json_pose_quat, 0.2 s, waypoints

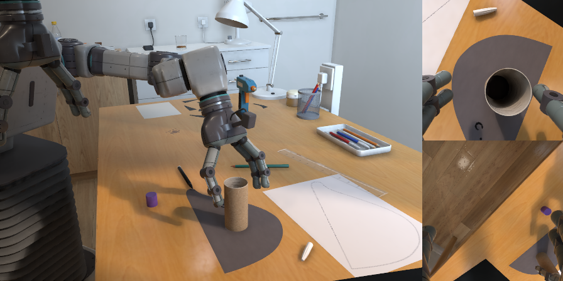R 598 -187 231, 0 0 -100, 0 100 0, 126, tips 0 -75 146, 12 74 147, -12 74 147. L 852 2 72, 39 -21 -90, -37 -93 5, 92, tips 0 55 146, 12 -54 147, -12 -54 147. Camera 1086 -519 390, -46 81 -36, 88 48 -3
{"right": {"position": [0.598, -0.187, 0.231], "rotation": [0.000, -0.001, 1.000, 0.002], "gripper": 0.126, "thumb": [0.000, -0.075, 0.146], "index": [0.012, 0.074, 0.147], "middle": [-0.012, 0.074, 0.147]}, "left": {"position": [0.852, 0.002, 0.072], "rotation": [0.068, 0.957, -0.179, 0.217], "gripper": 0.092, "thumb": [0.000, 0.055, 0.146], "index": [0.012, -0.054, 0.147], "middle": [-0.012, -0.054, 0.147]}}

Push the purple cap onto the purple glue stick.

{"right": {"position": [0.598, -0.187, 0.232], "rotation": [0.000, -0.001, 1.000, 0.001]}, "left": {"position": [0.847, 0.003, 0.083], "index": [0.012, -0.055, 0.146], "middle": [-0.012, -0.054, 0.146]}}
